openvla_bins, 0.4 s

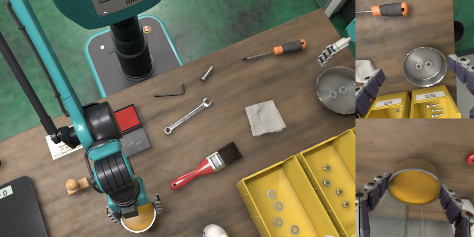R -102 246 845, 8 55 83, 97 -24 6, 89. L 437 -171 869, 1 28 96, 92 -39 11, 116. Camera 944, -1 -28 -96

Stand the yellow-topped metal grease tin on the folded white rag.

179 74 136 127 125 121 174 128 128 128 128 128 128 255
